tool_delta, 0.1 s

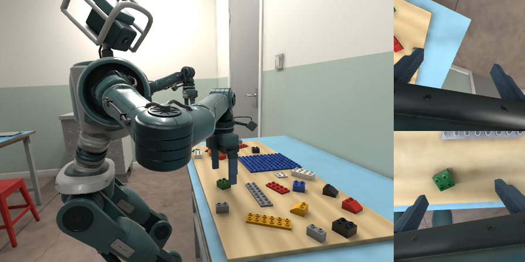R 65 251 602, 0 100 0, 30 0 -95, 110. L -45 143 1213, 0 100 0, -30 0 95, 110. Base. Camera 325, -1 21 98, 100 5 0

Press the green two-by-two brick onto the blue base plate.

R500500500 L500500500 B500500500
